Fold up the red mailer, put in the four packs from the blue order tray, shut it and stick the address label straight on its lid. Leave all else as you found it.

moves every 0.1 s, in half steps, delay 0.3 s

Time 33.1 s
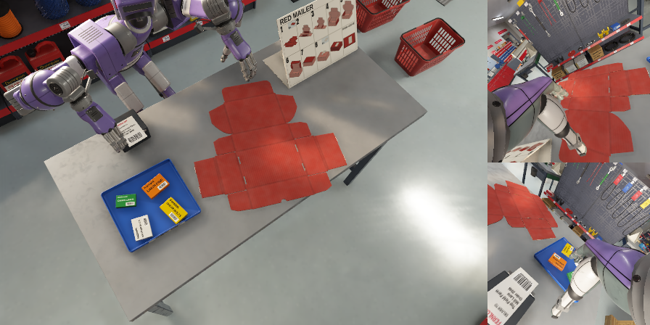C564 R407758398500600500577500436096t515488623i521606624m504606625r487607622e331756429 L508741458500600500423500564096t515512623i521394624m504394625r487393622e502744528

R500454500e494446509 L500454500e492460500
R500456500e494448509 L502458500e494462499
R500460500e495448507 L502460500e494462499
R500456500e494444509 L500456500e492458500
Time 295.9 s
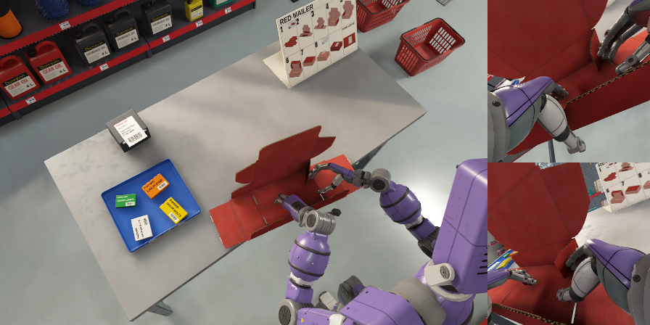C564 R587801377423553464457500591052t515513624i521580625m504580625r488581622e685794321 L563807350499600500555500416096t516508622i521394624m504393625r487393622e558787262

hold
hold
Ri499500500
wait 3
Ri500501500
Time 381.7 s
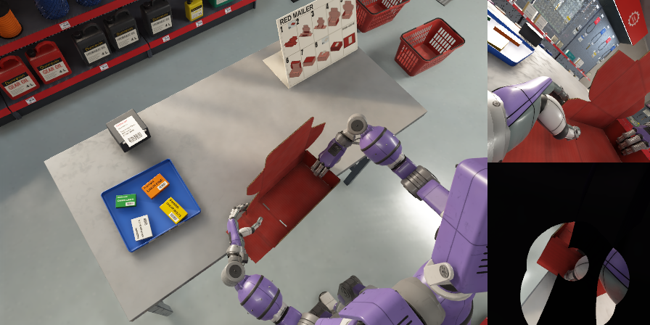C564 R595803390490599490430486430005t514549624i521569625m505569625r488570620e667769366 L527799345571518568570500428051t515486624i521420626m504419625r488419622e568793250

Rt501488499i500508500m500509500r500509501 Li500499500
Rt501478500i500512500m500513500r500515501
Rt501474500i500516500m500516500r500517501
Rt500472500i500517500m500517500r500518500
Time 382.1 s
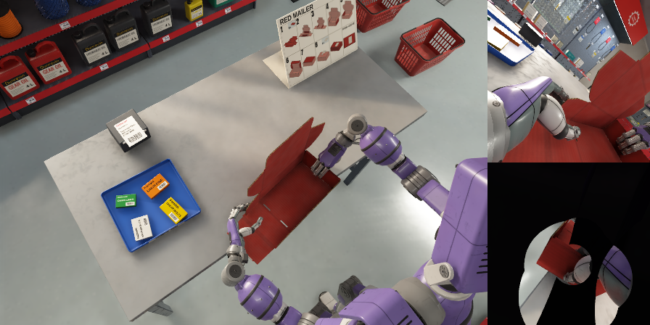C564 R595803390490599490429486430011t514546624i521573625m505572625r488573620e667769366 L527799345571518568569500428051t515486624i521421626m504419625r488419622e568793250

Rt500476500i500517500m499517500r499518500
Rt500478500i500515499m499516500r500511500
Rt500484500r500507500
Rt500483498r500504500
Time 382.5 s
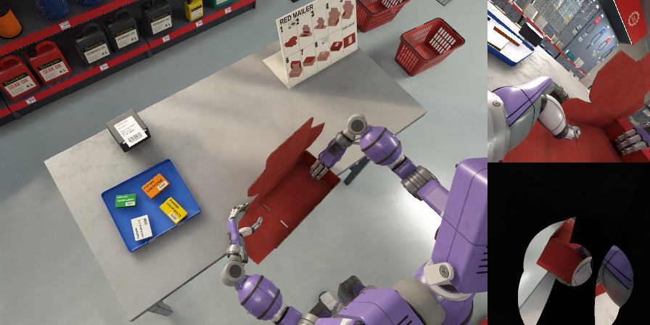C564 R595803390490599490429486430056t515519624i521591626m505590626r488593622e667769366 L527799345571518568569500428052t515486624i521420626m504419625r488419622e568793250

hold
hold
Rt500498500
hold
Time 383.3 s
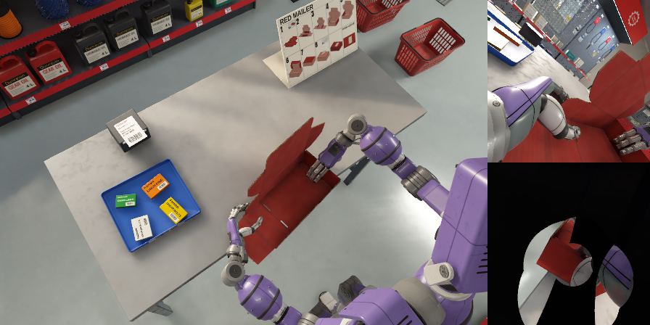C564 R595803390490599490429486430096t515487623i521604625m504606626r488607622e667769366 L527799345571518568569500428052t515486624i521420626m504419625r488419622e568793250

R498500498
R494502499502500498500
R489504498503500495500
R487504498503500495500
R487504498505500497500
R487504498505500497500
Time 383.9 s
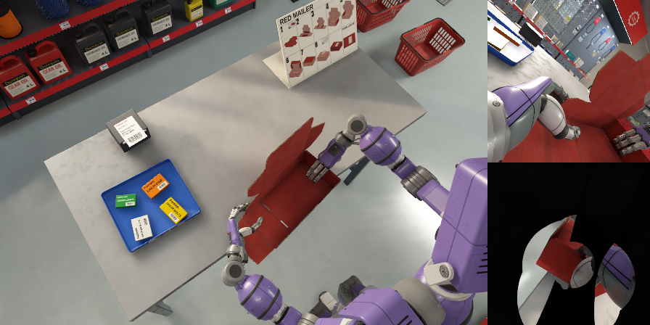C564 R595803390491599491429487430096t515488623i521604625m504606626r488607622e667769366 L527799345571518568569500428052t515486624i521420626m504419625r488419622e568793250

R487504498504500497500
R487504498503502495500
R489504496503502495500
R489504496505500495500
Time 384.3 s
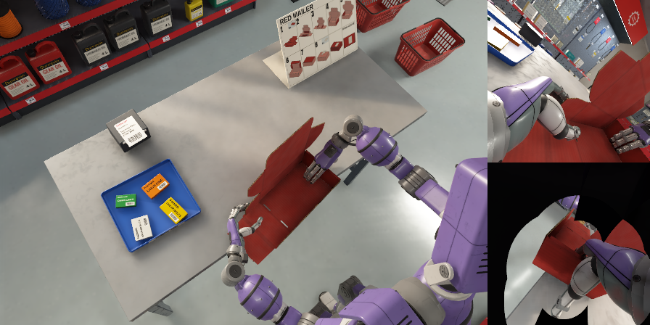C564 R592804390494600494429491430096t515488623i521604625m504606626r488607622e664768366 L527799345571518568569500428052t515486624i521420626m504419625r488419622e568793250

R489504498
R487502498504500497500
R488504500503500495500
R490504500503500495500
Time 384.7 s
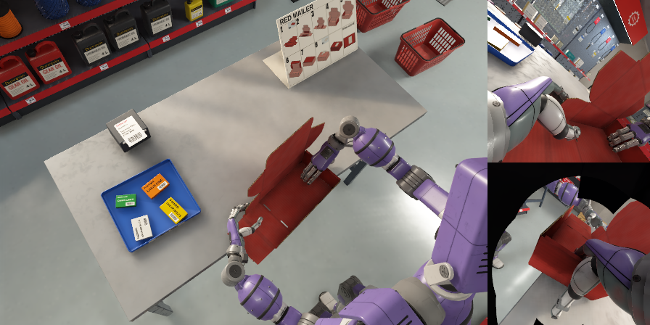C564 R590805390497600497428496430096t515488623i521604625m504606626r488607622e662768366 L527799345571518568569500428052t515486624i521420626m504419625r488419622e568793250

R494502499
R498500498502500500500
R500500500
hold
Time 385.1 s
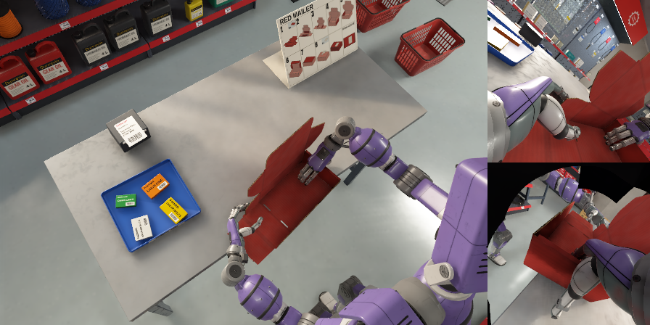C564 R588806389500600499428499430096t515488623i521604625m504606626r488607622e660767366 L527799345571518568569500428052t515486624i521420626m504419625r488419622e568793250

hold
R500506500
R500512500
R500514500
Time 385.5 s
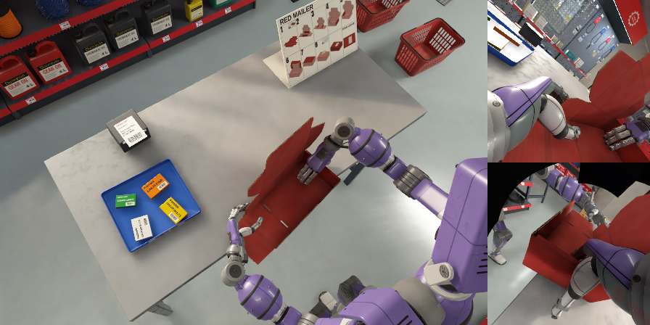C564 R588806389500600500428500430096t515488623i521604625m504606626r488607622e660767366 L527799345571518568569500428052t515486624i521420626m504419625r488419622e568793250

R500516500
R500518498
hold
R502518498
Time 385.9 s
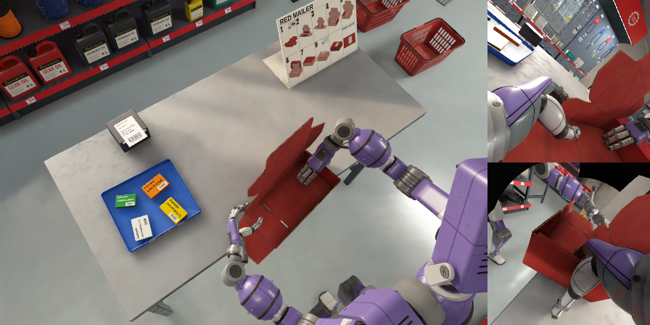C564 R587807390499600499428499430096t515488623i521604625m504606625r488607622e660768366 L527799345571518568569500428052t515486624i521419626m504419625r488419622e568793250

hold
Li501501499
R502518500m499501501
hold
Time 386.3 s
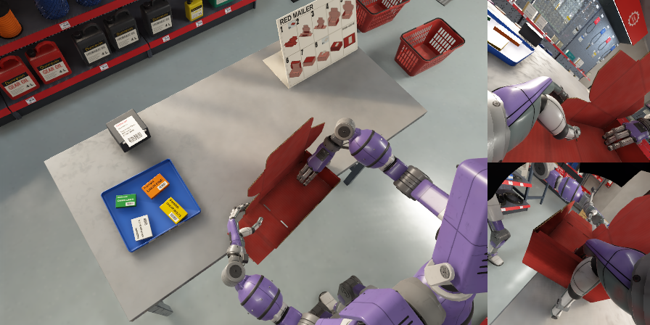C564 R587807389497600499428497430096t515488623i521604625m504606625r488607622e660768365 L527799345571518568569500428052t515486624i521419626m504419625r488419622e568793250

hold
Rm499501502
hold
Li499500501
R500518498 L502500498500498498500
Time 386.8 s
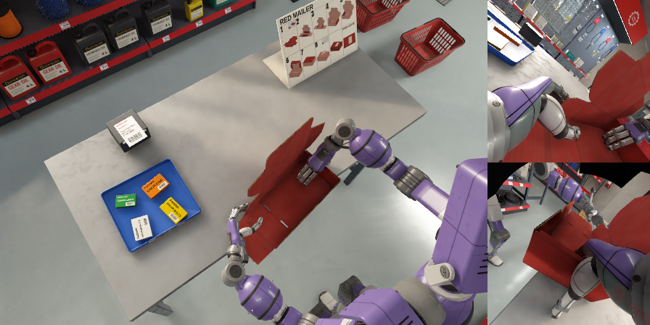C564 R587807390497600498428497430096t515488623i521604625m504607625r488607622e660768365 L527799345571518568569500428052t515486624i522420625m504419625r488419622e569793250

L505502495
L507504493i500501500
L505502493
Rm498500502 L507502493500498500500
L509502494
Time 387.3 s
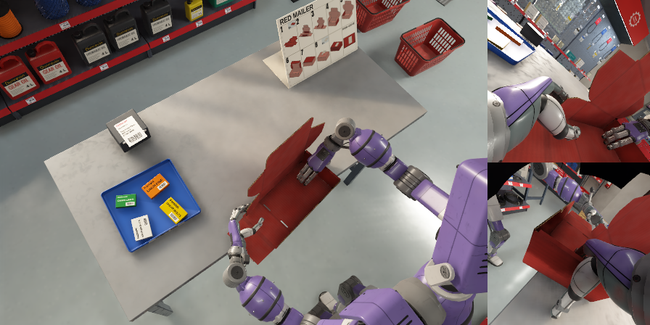C564 R587807390497600498428496430096t515488623i521604625m505607625r488607622e660768366 L528799344570517569570500429052t515486624i521419626m504419625r488419622e570793249

L509502494i500502499
L507500495
L507502493i500503499
L509502492i500503500
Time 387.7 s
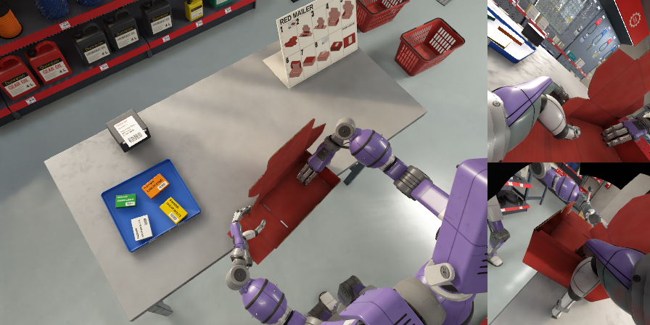C564 R587807390497600498429496430096t515488623i521604625m504606625r488607622e660768366 L530799343570518570571500429052t515486624i521419626m504419625r488419622e572794247

Rm497501501 L509502494500498498500e507502484
L509502494
L509502496e503500483
L510500500
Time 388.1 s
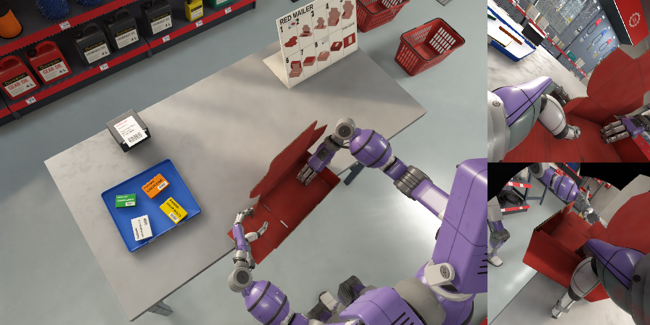C564 R587807390497600498429496430096t515488623i521604625m505606625r488607622e660768366 L532799341569517570571500430052t515486624i521419625m504419625r488419622e574794246

L512500500
L512500500e506500489
L512500500
L510500500
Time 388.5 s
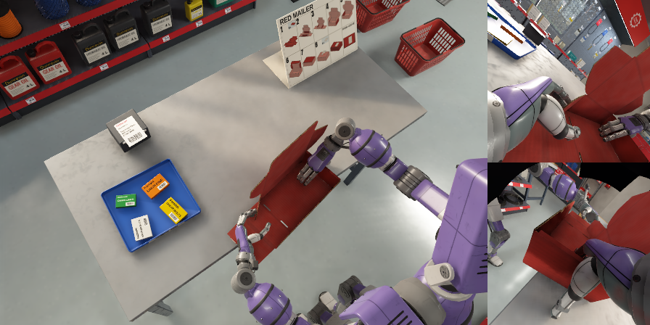C564 R587807390497600498429496430096t515488623i521604625m504606625r488607622e660768366 L534799340569517570572499430052t515486624i521420625m504419625r488419622e575794242

L510502500i500502501
L510502500
L511502502
L511502504
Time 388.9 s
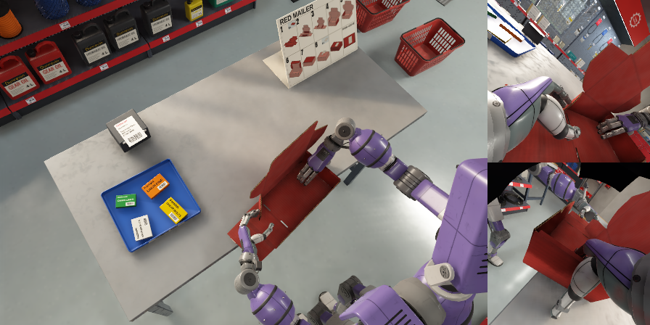C564 R587807390497600498429496430096t515488623i521604625m504606625r488607622e660768366 L537799340569517570572499430052t515486624i521420625m504419625r488419622e576794240

L511502504
L511502502i500502499
L511502502
L509502504e500498492
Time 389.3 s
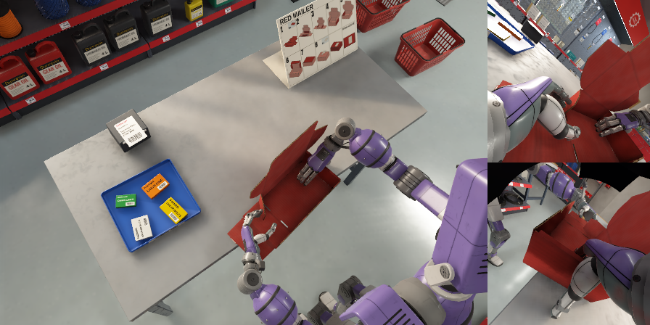C564 R587807390497600498429496430096t515488623i521604625m504606625r488607622e660768366 L539799340569517570572499430052t515486624i521420626m504419625r488419622e578795240

L509500504
L509500504i500501500e498498490
L511502506i501500500
L511502506e498500492
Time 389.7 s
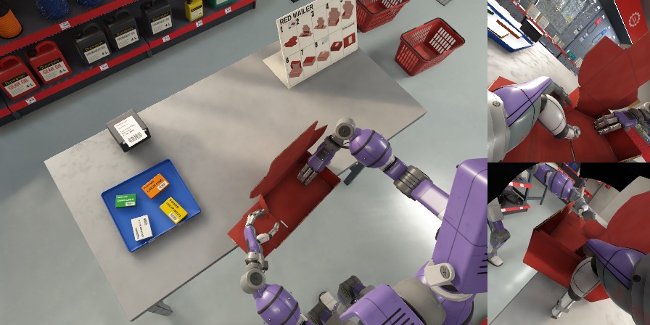C564 R587807390497600498429496430096t515488623i521604625m504606625r488607622e660768366 L541799341569517570572499430051t515486624i521421625m504419625r488419622e579795239

L509500506
L510500508
L510500508
Rm497502501 L510502508
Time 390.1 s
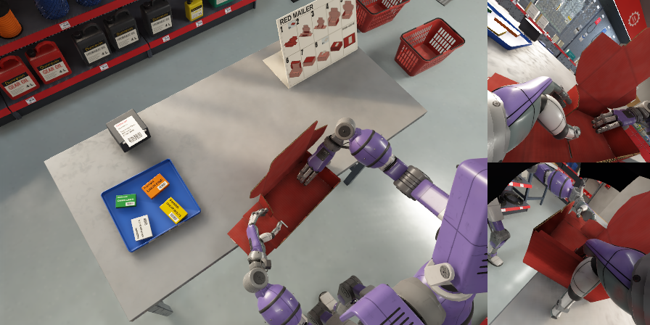C564 R587807390497600498429496430096t515488623i521604625m504606625r488607622e660768366 L544799341569517570572499430052t515486624i522420625m504419625r488419622e579795237

L509502506i499500500
L508502509
L506500511
L506500511
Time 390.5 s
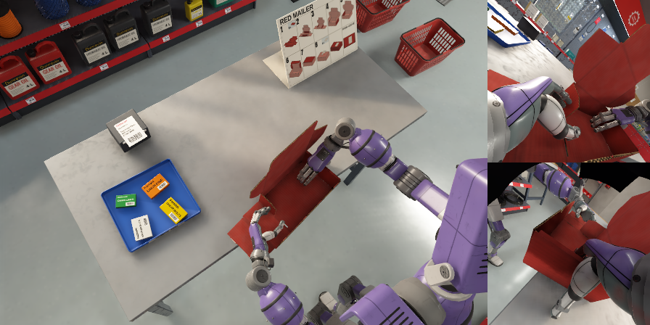C564 R587807390497600498429496430096t515488623i521604625m504606625r488607622e660768366 L546799343569517570572499430052t515486624i522420625m504419625r488419622e580795237

L506502511
L506502511e498498500
L506502511
L506502509e496498499
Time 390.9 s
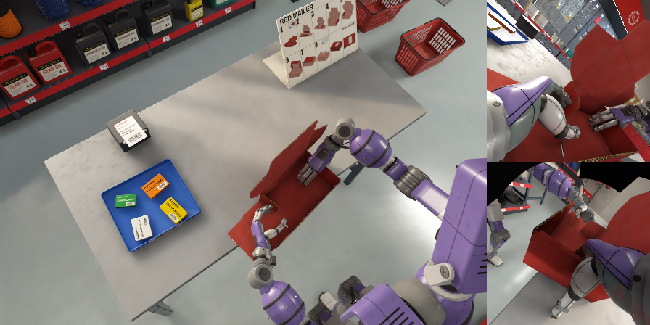C564 R587807390497600498429496430096t515488623i521604625m504606625r488607622e660768366 L548799344569517570572499430052t515486624i521420625m504419625r488419622e581795238

L506502511
L504502511i501499501e494500499
L505500513
L503500514e492498502
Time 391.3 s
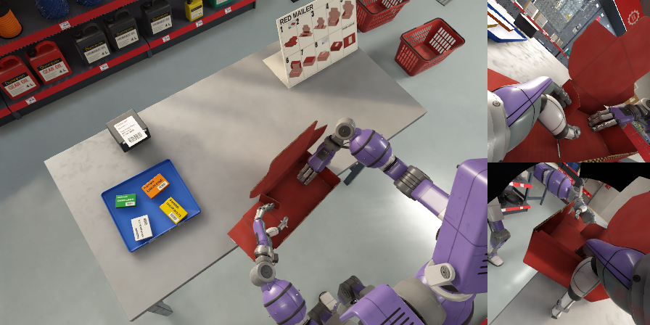C564 R587807390497600498429496430096t515488623i521604625m504607625r488607622e660768366 L549799346569517570572499430052t515486624i521420625m504419625r488419622e581795238

Rm498501500 L503500514
hold
L501502504
R500518498 Li499500499
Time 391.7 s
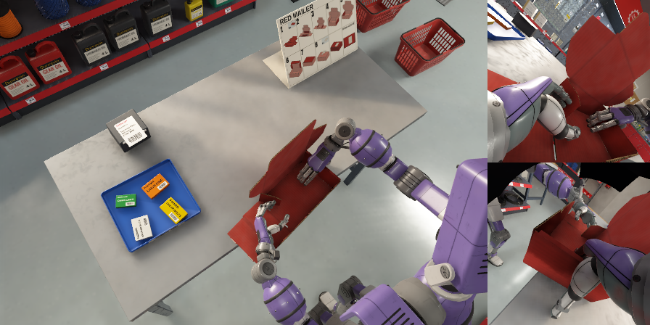C564 R587807390497600498429496430096t515488623i521604625m504607625r488607622e660768366 L550799349569517570572499430052t515486624i521419626m504419625r488419622e579795238

R500520498
Rm498501502
hold
L496502503
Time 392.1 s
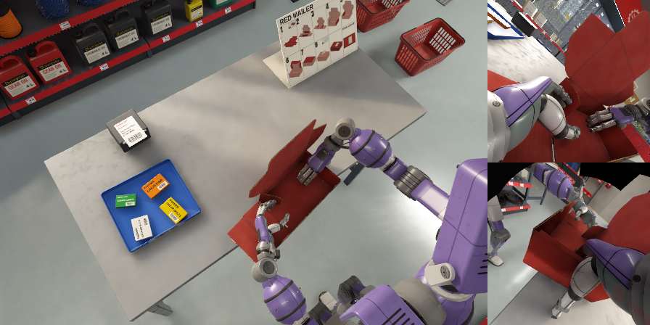C564 R587807390497600498429497430096t515488623i521604625m504607624r488607622e660768365 L551799349569517570572499430052t515486624i521420625m504419625r488419622e579795239

R500520498 L497504505
hold
hold
L498502500500500500500i500498500
hold
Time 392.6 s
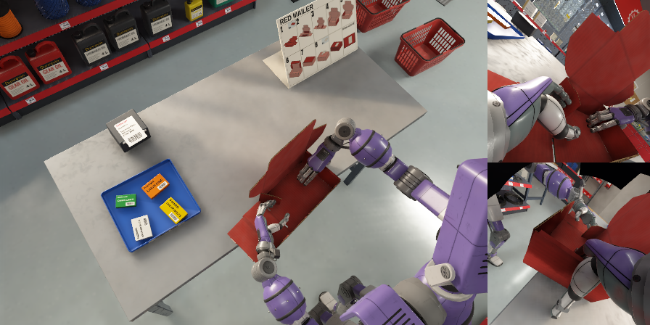C564 R587807390497600498429496430096t515488623i521604625m504606625r488607622e660768365 L551799349569517570571499430052t515486624i521421625m504419625r488419622e579795239

hold
Li501499501
Li501499501
Rm498502502
Li500499500
hold
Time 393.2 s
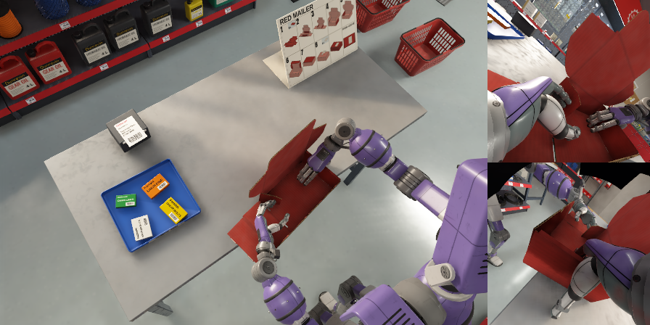C564 R587807390497600498429496430096t515488623i521604625m504606625r488607622e660768365 L551799349569517570571499430052t515486624i521420625m504419625r488419622e579795239

hold
R500520498
hold
L493502497
L486502491i499500499
L477502478
L471504469
